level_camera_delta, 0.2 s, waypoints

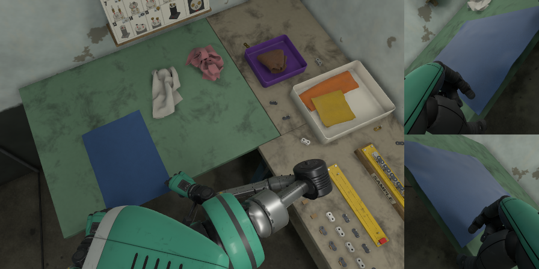R -112 1197 281, -22 96 15, -80 -27 54, 20, tips 15 22 125, 15 71 126, 6 43 74, -10 41 66, -21 39 59. L -344 1197 165, 1 96 26, -5 26 -96, 20, tips 15 -22 125, 15 -71 125, 7 -44 74, -10 -40 66, -22 -39 59. Base. Camera 2042, 0 92 39, 100 0 0

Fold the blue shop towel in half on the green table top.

R504504494510500515499t500500500i500500500m500500500r500500499l500500500 L502504493518500499500t500500500i500501500m500500499r500501500l500500500 B500500500
